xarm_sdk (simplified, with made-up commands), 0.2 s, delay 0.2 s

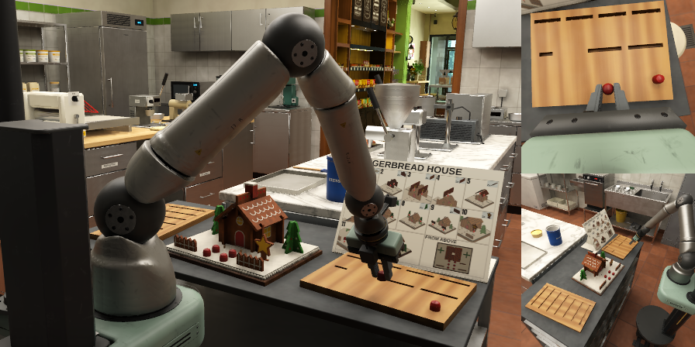R 501 -302 80, 50 -6 -87, -11 -99 0, 20. Base. Camera -562 -598 525, 85 49 -20, 50 -87 1
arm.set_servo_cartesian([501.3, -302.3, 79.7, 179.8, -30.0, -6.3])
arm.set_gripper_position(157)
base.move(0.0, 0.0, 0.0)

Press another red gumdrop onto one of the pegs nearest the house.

arm.set_servo_cartesian([489.1, -207.4, 109.3, 179.9, -29.9, -6.3])
arm.set_gripper_position(2)
base.move(0.1, -0.1, 0.0)
